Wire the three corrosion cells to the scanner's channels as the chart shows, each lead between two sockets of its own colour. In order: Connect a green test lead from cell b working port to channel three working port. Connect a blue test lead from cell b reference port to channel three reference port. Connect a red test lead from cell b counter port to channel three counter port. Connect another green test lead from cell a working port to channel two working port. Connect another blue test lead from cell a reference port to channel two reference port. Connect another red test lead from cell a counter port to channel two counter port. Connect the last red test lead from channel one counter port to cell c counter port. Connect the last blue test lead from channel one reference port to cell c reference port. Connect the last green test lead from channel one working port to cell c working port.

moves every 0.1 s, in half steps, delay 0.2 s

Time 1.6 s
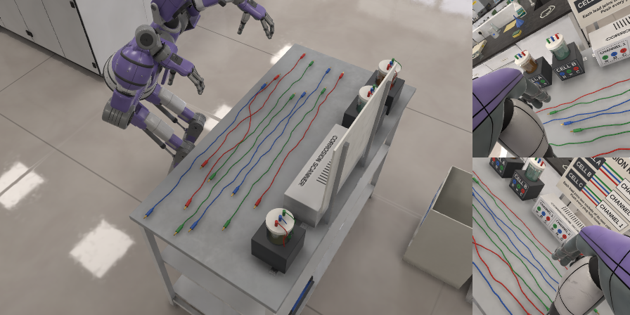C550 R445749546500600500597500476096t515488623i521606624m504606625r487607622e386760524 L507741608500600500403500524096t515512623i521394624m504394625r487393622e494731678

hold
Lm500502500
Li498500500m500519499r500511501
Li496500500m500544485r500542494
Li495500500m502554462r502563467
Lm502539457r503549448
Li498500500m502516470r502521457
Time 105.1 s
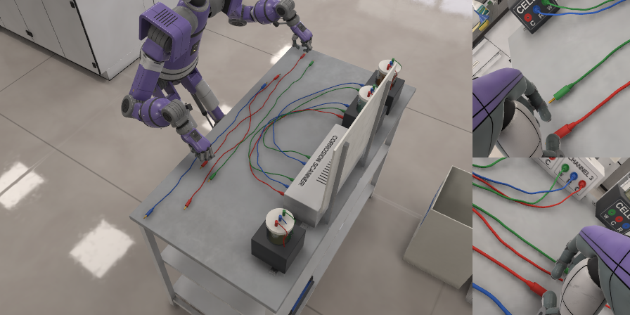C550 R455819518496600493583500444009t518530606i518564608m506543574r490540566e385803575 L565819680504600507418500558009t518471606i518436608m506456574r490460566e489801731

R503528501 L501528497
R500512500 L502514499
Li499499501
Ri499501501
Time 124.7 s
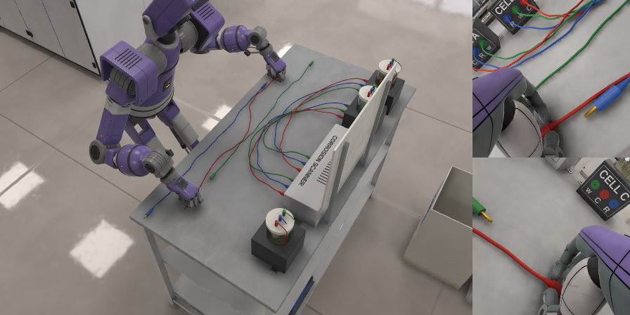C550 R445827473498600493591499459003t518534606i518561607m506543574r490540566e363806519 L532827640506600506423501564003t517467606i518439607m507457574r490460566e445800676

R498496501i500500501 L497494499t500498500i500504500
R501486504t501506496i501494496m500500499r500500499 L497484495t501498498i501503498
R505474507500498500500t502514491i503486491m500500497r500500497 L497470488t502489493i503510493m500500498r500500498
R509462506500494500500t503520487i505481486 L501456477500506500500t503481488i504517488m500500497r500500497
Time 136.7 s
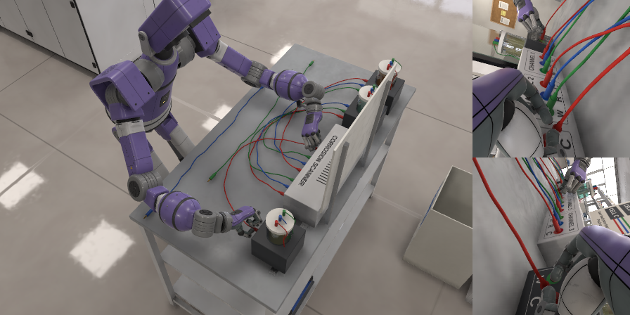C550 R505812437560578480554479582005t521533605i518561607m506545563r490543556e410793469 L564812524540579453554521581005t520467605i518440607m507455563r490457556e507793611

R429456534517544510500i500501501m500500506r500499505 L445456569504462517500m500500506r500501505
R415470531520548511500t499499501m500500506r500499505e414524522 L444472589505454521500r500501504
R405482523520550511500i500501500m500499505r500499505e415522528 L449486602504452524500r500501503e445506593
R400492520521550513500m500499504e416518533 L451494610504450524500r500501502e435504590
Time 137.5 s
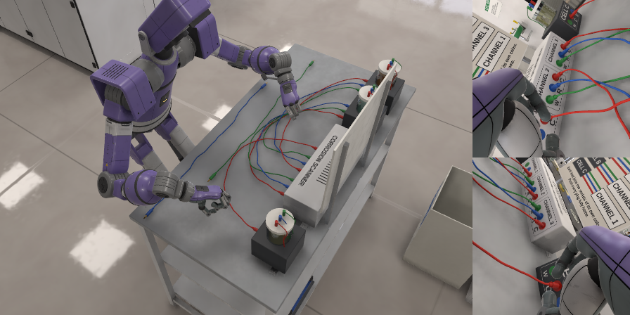C550 R472800447534590472591476533009t518530606i518565608m506543574r490540566e379800478 L544800557537590479498524597009t518471606i518436607m507456574r490460566e489795643

R396508507521552513500e448510548 L464510618507448524500e419504541
R397512505522552514500e457508546 L469514618506450523500e421506529
R398516499522552514500 L474516619506450523500e424504520
R404522490521548513500 L483522611506452523500
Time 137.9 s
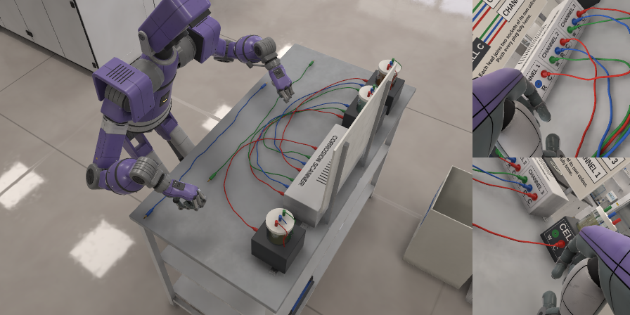C550 R450801450516596476598482493009t518530606i518565608m506543574r490540566e366803488 L536801582526596494459517590009t518471606i518436607m507456574r490460566e472795655

R418526483518544512500 L492526595505458521500
R434530474516540513500 L502530578505464518500
R455530473514530510500 L509530557505474514500
R476520482508516504500 L509520530503486508500
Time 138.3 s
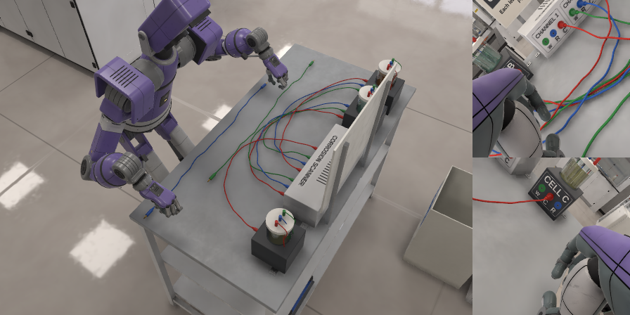C550 R429805449502599487590493457009t518530606i518565608m506543574r490540566e359804498 L531805605512599503430506571009t518471606i518436607m507456574r490460566e458796658

R491508494502506503500 L505508511502494503500
R499500498
L500500500
hold
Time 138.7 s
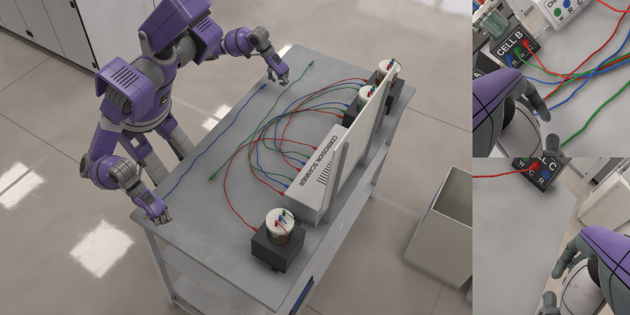C550 R422809445496600494583500445009t518530606i518565608m506543574r490540566e358804499 L532809613505600506421500562009t518471606i518436607m507456574r490460566e456796658

hold
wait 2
L499500498
hold
hold
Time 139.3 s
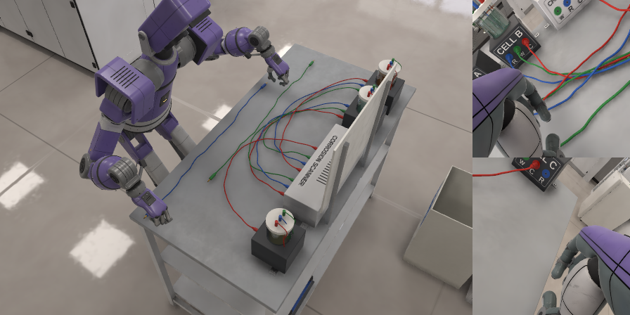C550 R422809445495600494583500445009t518530606i518565608m506543574r490540566e358804498 L532809613505600506421500561009t518471606i518436607m507456574r490460566e456796659

hold
B496501500
B484504500
B468507500
R495498506499500498500 B455509499
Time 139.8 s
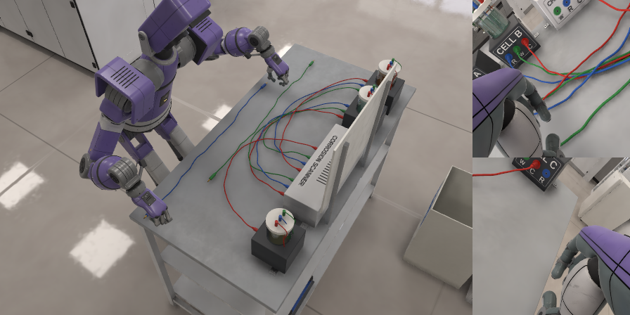C550 R422809446495600494583501445009t518530606i518565608m506543574r490540566e358804499 L532809613505600506421500561009t518471606i518436607m507456574r490460566e456796659

B452510499
B457509500
B471507500
B487503500
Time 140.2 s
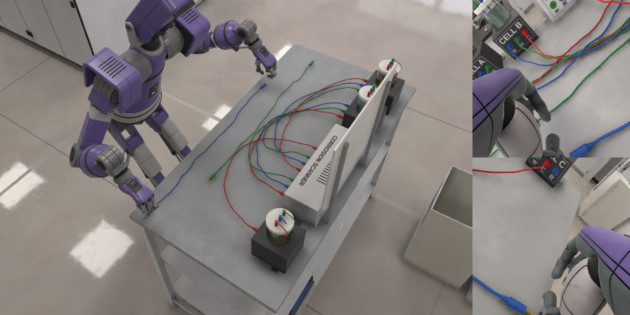C550 R408809460496600493583500444009t518530606i518565608m506543574r490540566e346804511 L518809628505600506421500562009t518471606i518436607m507456574r490460566e444796671

hold
hold
hold
hold
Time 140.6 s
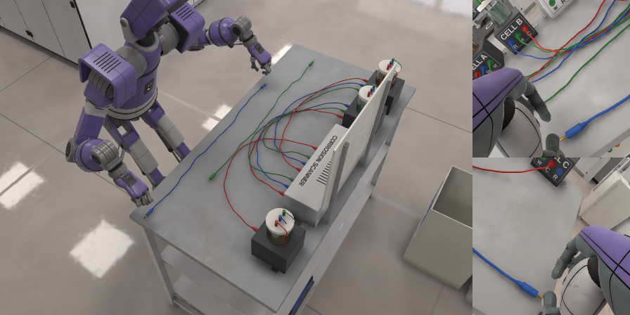C550 R405809463496600493583500445009t518530606i518565608m506543574r490540566e340804517 L515809631505600506421500562009t518471606i518436607m507456574r490460566e438796677

hold
L500500500
hold
hold
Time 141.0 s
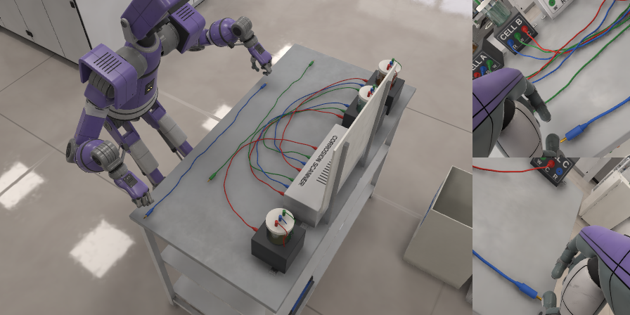C550 R405809463496600494583500444009t518530606i518565608m506543574r490540566e341804517 L515809631505600506421500562009t518471606i518436607m507456574r490460566e439796676

hold
R506518501 L501518494
R513536501 L504536488
R517550500 L505550482
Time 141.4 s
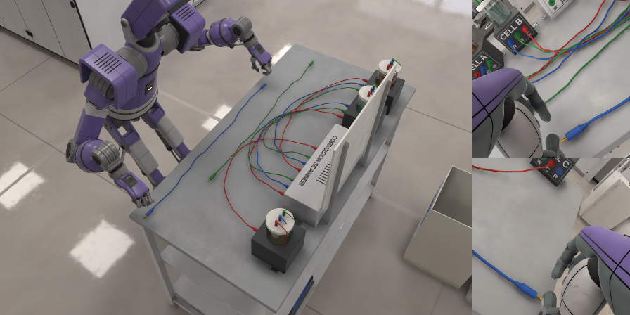C550 R405809463496600493583500445009t518530606i518565608m506543574r490540566e341804517 L515809631505600506421500562009t518471606i518436607m507456574r490460566e439796677

R517558500 L505558482
R514558503500498500500 L503558486
R511552502 L502552489
R506538501 L500538493
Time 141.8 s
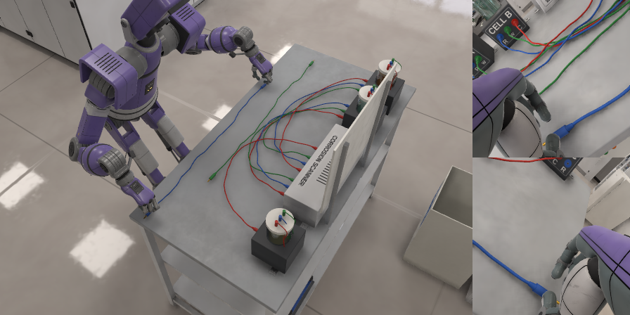C550 R409821463496600494583500445009t518530606i518565608m506543574r490540566e342806522 L516821627504600506421500562009t518471606i518436607m507456574r490460566e436799674

R503526501 L501524497
R501514502 L500514500
hold
Ri500500501 Lt500500501
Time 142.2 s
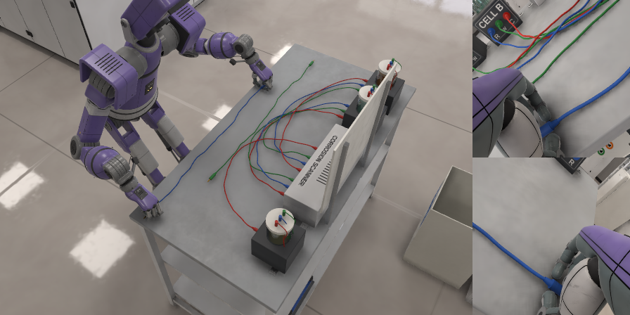C550 R410827463496600494584500445009t518530606i518564607m506543574r490540566e342807526 L516827626505600506421500562009t518471606i518436607m507456574r490460566e433801672

Li500499502
Rt500502500i500499501 Lt500498501i500501502
Rt500505500i500496501 Lt500495500i500504501
hold
R498504501i501496501 L498504501i500504501
R498502501i501496501 L498502501i500504501
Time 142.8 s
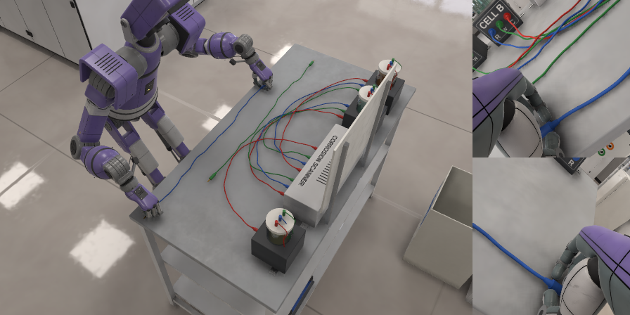C550 R410827463496600493584499445005t518533606i518562607m506543574r490540566e342807526 L516827626505600506421501562005t518467606i518438607m507456574r490460566e433801672

R498498501i500496501 L498498501t500499500
R499494503t500499500i500501500 L497494499t500501500i500500501
R503482505t501506496i501494496m500500499r500500499 L497482495t501494496i502506496m500500499r500500499
R509468506500498500500t502515491i503486491m500500497r500500497 L497466488500502500500t502485491i503514490m500500497r500500497
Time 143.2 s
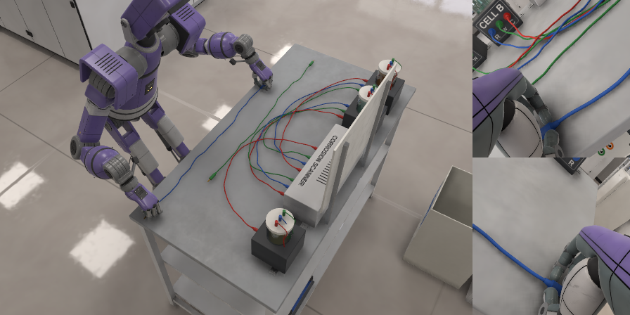C550 R410827464496600494584500445002t518534606i518559608m506543574r490540566e342807526 L516827626505600506421500562002t518466606i518441608m507456574r490460566e433801672

R521452505499490498500t503521487i504481487e513498469 L503450476497512499500t503480488i504519487
R534440504498480494500t502516491i503486492m500500497r500500497 L510440464496522498500m500500497r500500497
R492516498501504502500t499498504i500500505m500500503r500500503 L498516508501494502500t502481489i503519488m500500497r500500497
R476542497t499499503 Lm500500497
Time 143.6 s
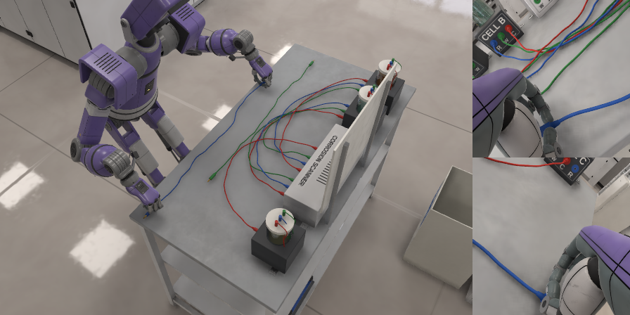C550 R413819465497600493586499449000t519541603i520552603m507543571r490540563e343807522 L516819623506600505425501566000t518463604i519443607m507456571r490460563e437799673

Rt499502502i500499502 Lm500500497r500500497
Rt500506497i500495497m500501500r499500500 Lt503481488m500500497
R502502499t502514491i502487491m500500497r500500497 Li504519486m500500497r500499497
R500498500t502515490i503486490m500500498
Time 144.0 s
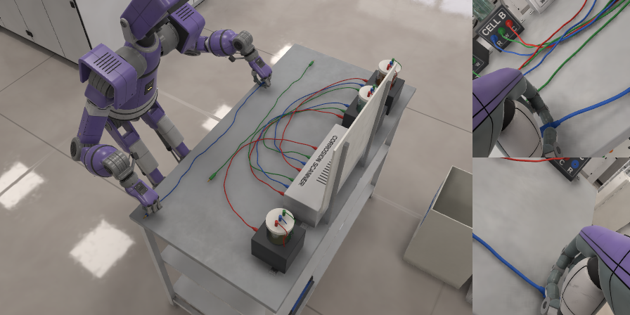C550 R411823465496600494584500446000t518541607i519552608m507543574r490540566e343807523 L515822625505600506422500562000t518463605i519443607m507456567r490460560e436800673

R498484501500502500500t502507495i502494495r500500499 Lm500499498r500499498
R496470501t500496500i499506499m500500502r500500502
R487460499500502500500t500488501i498513501
R479462497500504500500t500488503i496512502r500500502 Lm500499499r500499499
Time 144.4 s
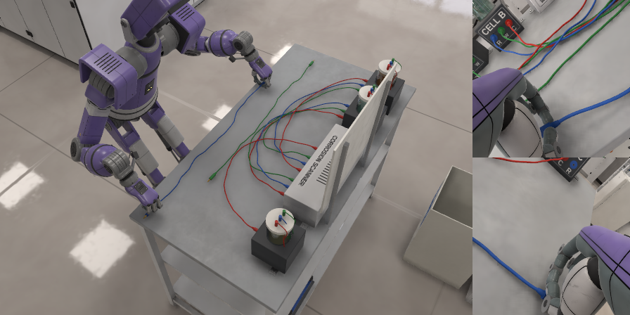C550 R411821465496600494584500446000t518542605i522551606m507543572r490540564e343807522 L516823625505600506422500562000t518463605i519443607m507456564r490459557e436800673

R471478496500504500500t500491502
R472496497t500497500i499502500
R482502498i499501500
hold
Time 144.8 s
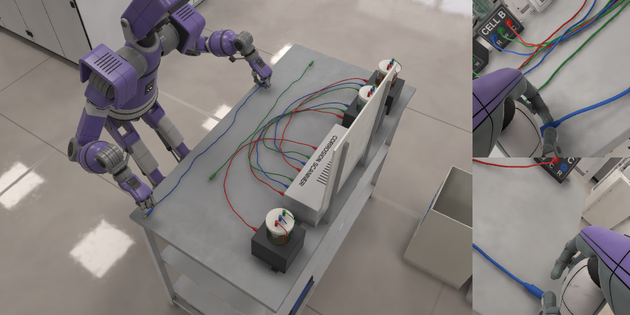C550 R406814464496600493583500444009t518530608i518564608m507543574r490540566e341805520 L516823624505600506422500562000t518463605i519443607m507455563r490458556e436800673

hold
R512518499
R521536498
R522550497
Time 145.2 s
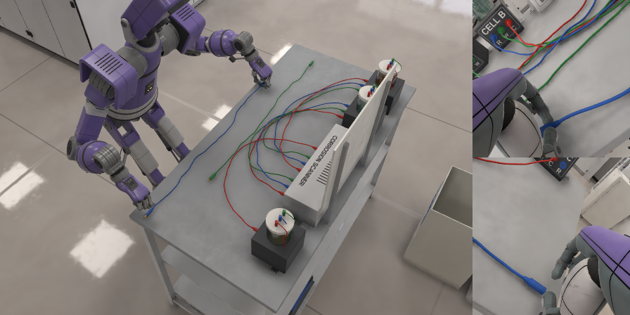C550 R405815464496600494583500444009t518529607i518564608m507543574r490540566e340805522 L516823624505600506422500562000t518463605i519443607m507454563r490458556e436800673

R519552499
R512544499
R504530499498500501500
R501516502
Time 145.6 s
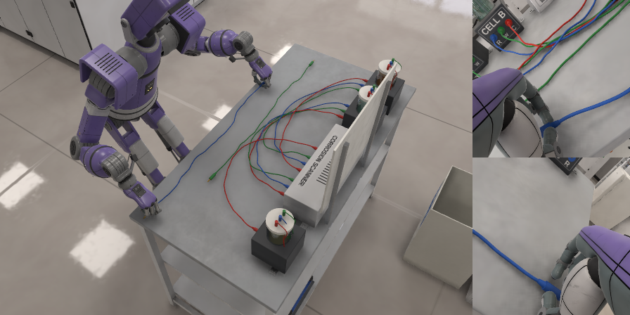C550 R409825464495600494583500444010t518529607i518564608m507543574r490540566e342807525 L516823624504600506422500562000t518463605i519443607m507454563r490458556e436800673

hold
hold
Rt500505500i500496501
hold
Ri500496501
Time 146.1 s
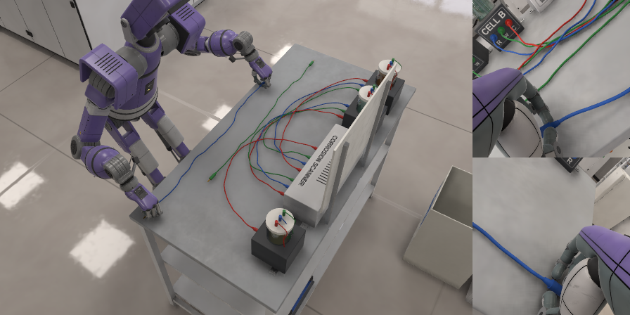C550 R410827463495600493583500444009t518530606i518564607m507543574r490540566e342807526 L516823625505600506422500562000t518463605i519443607m507454563r490458556e436800673

R498504501i500496501
R498500501t500501500i500496501
R498498501t500502500i500496501
R502490503t501502498i501497498r500500499 L498492497
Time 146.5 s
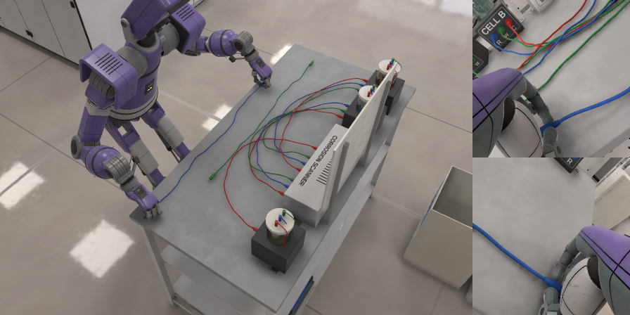C550 R410827463495600493583500444002t517534607i518559607m507543574r490540566e342808526 L516823625504600506422500562000t518463605i519443607m507454563r490458556e436800673

R504476507t501511493i502490493m500500498r500500497 L496480491
R514460507501494497500t503519487i504483487m500500497 L499466481499506498500
R525448505499484496500t502519488i504483488m500500497r500500497 L509452470496516498500
R540436499498474494500t502520489i504481488m500500497r500500497 L521442457495526496500
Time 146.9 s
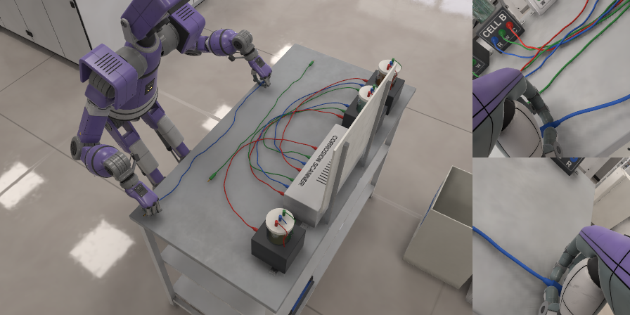C550 R410824464495600493583500444000t518536605i519557607m507543573r490540564e342807525 L515820623505600506422500563000t518463605i519443607m507454563r490458556e437800673

R558428489499464491500m500500497e531482418 L537438444492534496500
R573426479499456488500i504480487m500500497r500500497e546474404 L551438436489542495500e601474492
R585426471501452487500m500500497e554464398 L562436431487546495500e610466483
R587430468501452487500m500500497r500501497e562458402 L566440431487546495500e608460477
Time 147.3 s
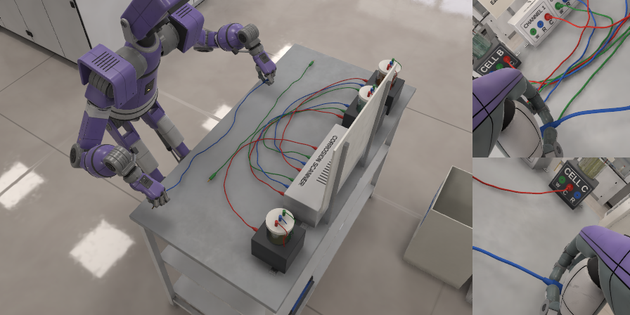C550 R421810463502600492593495463000t517538605i519557607m507544569r490540561e346805512 L521808613508600500437505577000t518463605i519443607m507454563r490458556e450796674

R580440468499456488500e563460421 L564450437489542495500e593462470
R569452470499462488500t503519488i504480485m500500497r500501498 L555458446489536495500
R559460472499468488500 L549464455489530495500
R540476480499480491500 L534478468492520496500
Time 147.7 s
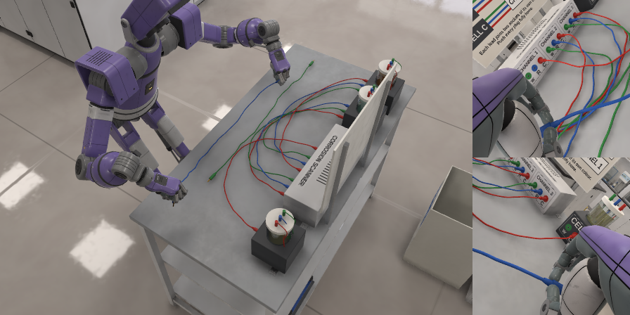C550 R439796457513599494599487496000t517537605i519557608m507544565r490541558e358796492 L534796599510599490465513593000t518463605i519443607m507454563r490458556e472788669

R518490490499492496500m500501499r500501499 L514490485
hold
hold
hold
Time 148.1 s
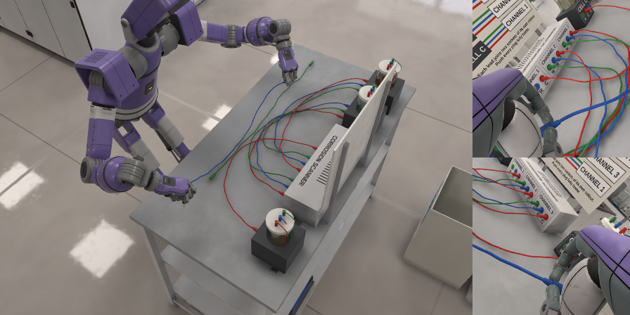C550 R446792453518598496598483509000t517537605i519557608m507544563r490542556e366791485 L540792593510598484476518596000t518463605i519443607m507454563r490458556e482784664

B504499500
B515494500
B530488499
B543483499
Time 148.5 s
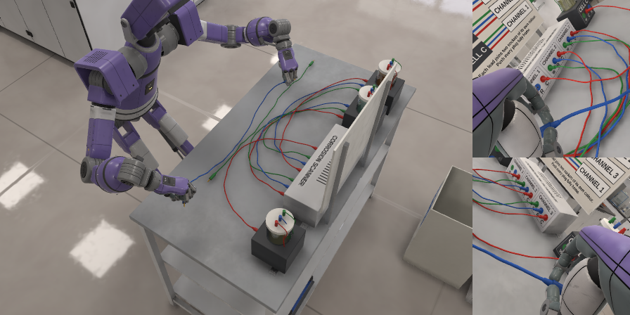C550 R446791453518598496598482509000t517537605i519557608m507545563r490543556e366791485 L540791592510598484476518595000t518463605i519443607m507454563r490458556e482784664

B550481499
Rt503518489r500501500 B549481499
B543483499
B531487499
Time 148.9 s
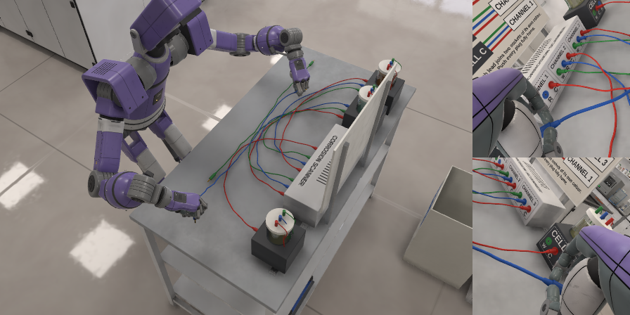C550 R457792436518598496598483508000t517537605i519557608m507545563r490543556e376791471 L552792575510598484477518596000t518463605i519443607m507454563r490458556e492784649

B515494500
hold
hold
hold
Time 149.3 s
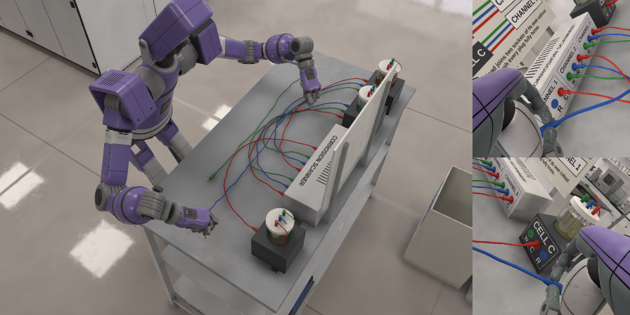C550 R464792425518598496598483508000t517537605i519557608m507545563r490544556e384791458 L559792564510598485477517596000t518463605i519443607m507454563r490458556e500784636

hold
hold
hold
hold
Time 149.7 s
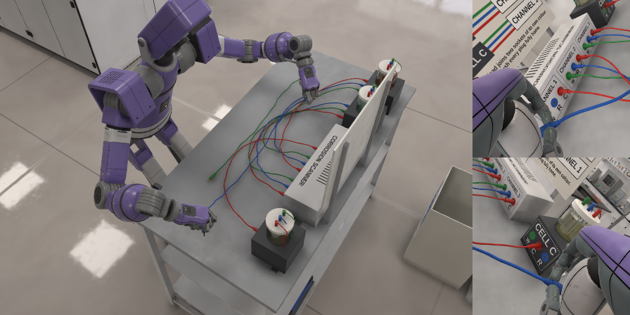C550 R463792426518598496598483508000t517537605i519557608m507545563r490544556e384791459 L558792565510598484477518596000t518463605i519443607m507454563r490458556e500784637

hold
hold
R519514506499484496500 L501514480496514498500
R540528516499468491500 L502528457492530496500
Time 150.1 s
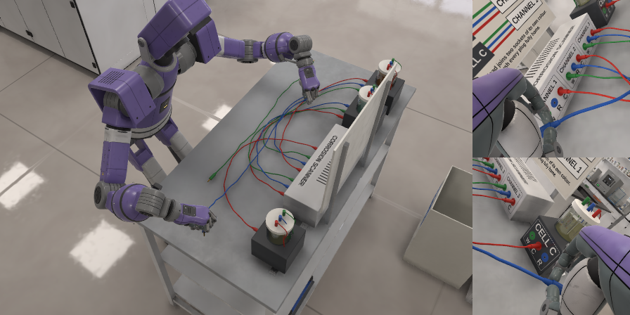C550 R463792426518598496598483508000t517537605i519557608m507545563r490544556e384791458 L558792565510598484477518596000t518463605i519443607m507454563r490458556e500784637

R558542518499454488500 L505540441489544495500
R565548521498448487500t504518490i505480484 L506546431488550493500
R567550520497446485500 L509550428487552495500
R566552518499444484500 L510552430487554495500
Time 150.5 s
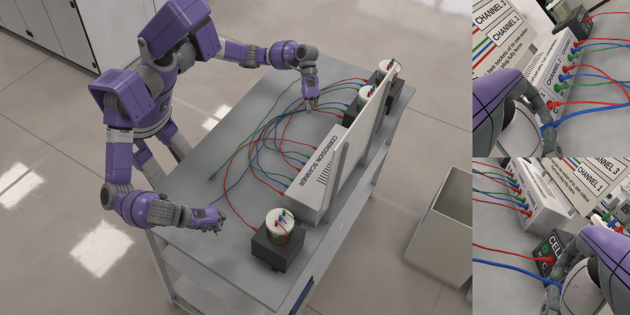C550 R473798430525597501591476533000t517537605i519557608m507545563r490544556e389792458 L558798556508597476501524597000t518463605i519443607m507454563r490458556e503786631

R563554515500446486500 L511554434487552492500
R557552512498452487500 L512552443488546493500
R545544506497460488500 L512544458491538494500
R530532501497470492500 L511532473494526495500
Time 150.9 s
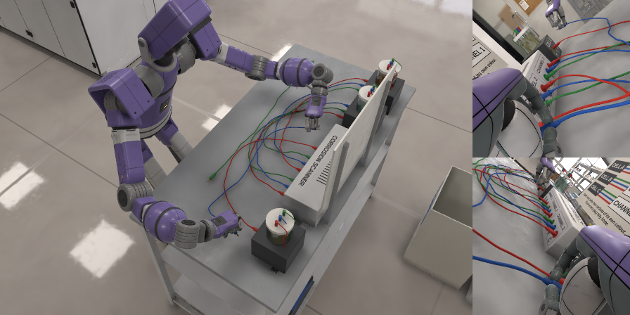C550 R487809434532594512568468566000t519537605i519557607m507545563r490544556e404791457 L560810541501594465538532587000t518463605i519443607m507454563r490458556e510788614

R514518500498482497500 L504518485498514497500
R506508501 L501506494499506498500
hold
hold
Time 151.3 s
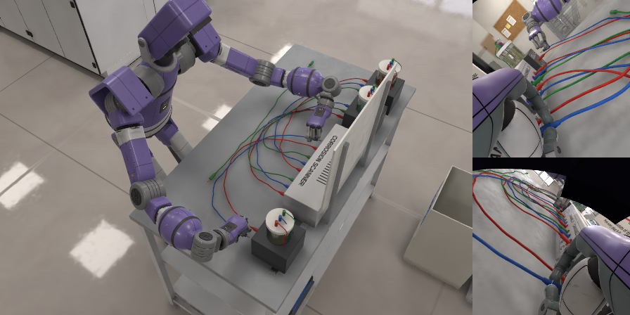C550 R493815435534592517553466578000t519537605i519557607m507545563r490544556e416786456 L562815535497592462553534577000t518463605i519443607m507454563r490458556e514785602

hold
hold
R499498498
R497498499 Lt503482489i504519485r500499500
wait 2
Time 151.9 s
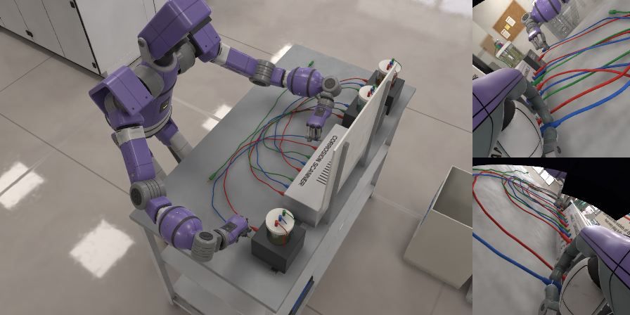C550 R493815434534592517553466578000t519537605i519557607m507545563r490544556e416786456 L562815535497592461553534577000t518463605i519443607m507454563r490458556e515785602

hold
R505508497500492500500 L506508498501504502500
R510514493499482498500 L511514495501510502500
R512516492499480498500 L513514494501512502500
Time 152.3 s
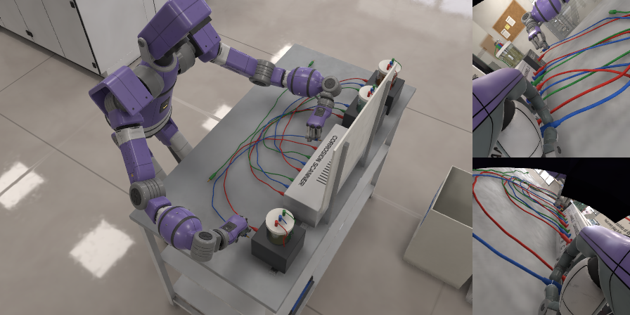C550 R493815434534592517553466578000t519537605i519557607m507545563r490544556e416786456 L562815535497592461553534577000t518463605i519443607m507454563r490457556e515785602

R510512493500484500500 L511512495501510502500
R508506494500490500500 L509506496
R510500493 L510500493502502499500
R511500495t502518490i505480483 L510498493
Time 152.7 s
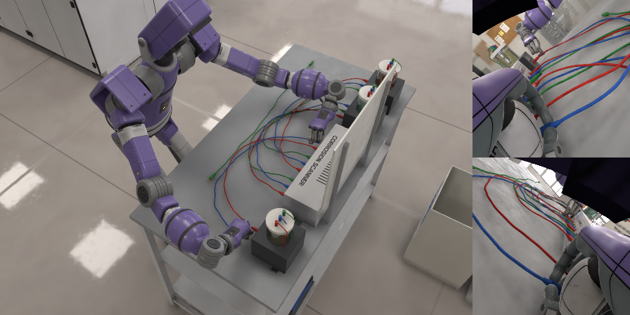C550 R494818433533592521543466584000t519537605i519557607m507545563r490544556e424779455 L564818534493592462558535574000t518463605i519443607m507454563r490457556e518780595

R508500494 L508500494
R507500495 L508500494
R507500495 L507500495
R507498495499502498500 L505498497499498498500
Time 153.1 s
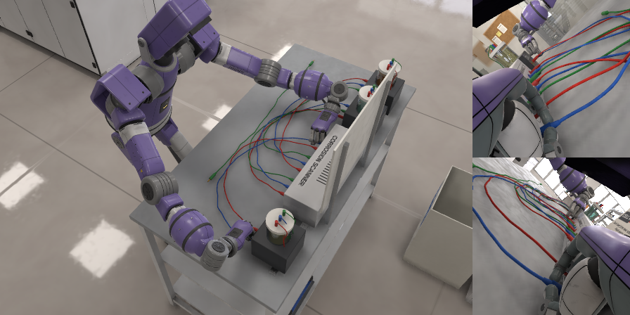C550 R496818432533592522541466584000t519537605i519557607m507545563r490544556e428775454 L566818533493593463559534573000t518463605i519443607m507454563r490457556e520777592

R505498497497504495500 L505498497497496495500
R504496495496510491500 L505496497494492492500
R504494495494514487500 L505494497490488490500
R505490494494514487500 L508492497490486490500
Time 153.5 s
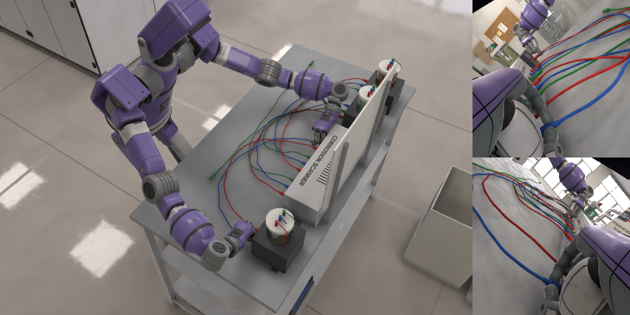C550 R497818432534592520542466584000t519537605i519557607m507545563r490544556e428775454 L567818532494592462559534573000t519463605i519443607m507454563r490457556e520777592

R507488495495514489500 L508490497490486490500
R507490495495514489500 L508490497492486488500
R505492494494514487500 L508492497492486488500
hold
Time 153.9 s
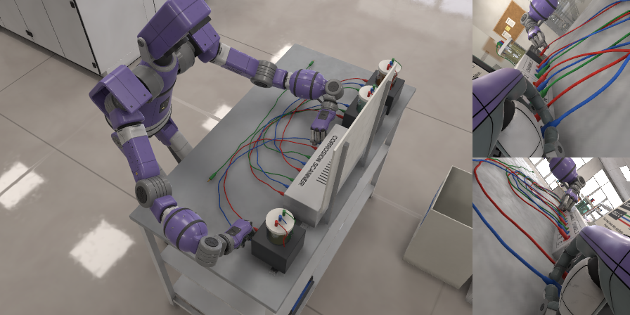C550 R498817431543590513547466582000t519537605i519557607m507545563r490544556e421783456 L567817532504590457555534576000t519463605i519443607m507454563r490457556e516783598

R501492494498504497500 L504494502496496498500
hold
hold
R501496497
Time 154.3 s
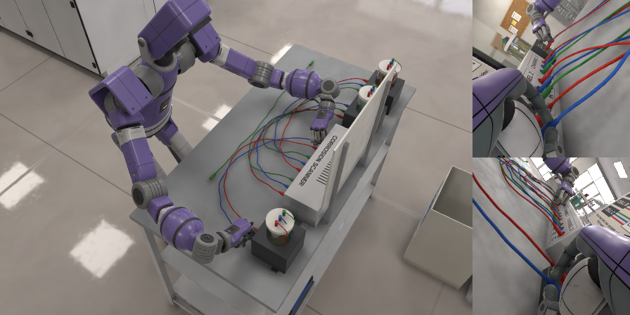C550 R499816431547588508550466580000t519537606i519557607m507545563r490544556e417787457 L568816531511588455552534578000t519463605i519443608m507454563r490457556e513787601

hold
hold
Rt501518491
hold
